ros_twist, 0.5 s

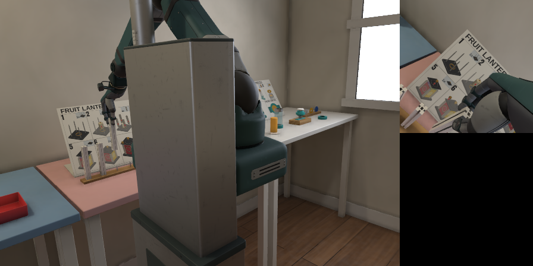R 16 639 218, 0 0 -100, -5 100 0, 14, tips 15 31 125, 21 61 126, 4 60 126. Base. Camera -419 -488 437, 60 77 -24, 78 -62 -4

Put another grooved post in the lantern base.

twist: {linear: {x: 0.020, y: -0.018, z: 0.138}, angular: {x: 0.01, y: 0.00, z: -0.05}}
gripper: {position: 0.001}
thumb: {thumb_x: 0.000, thumb_y: 0.000, thumb_z: 0.000}
index: {index_x: 0.000, index_y: 0.000, index_z: 0.000}
middle: {middle_x: 0.000, middle_y: 0.000, middle_z: 0.000}
cmd_vel: {linear: {x: 0.000, y: 0.000}, angular: {z: 0.000}}
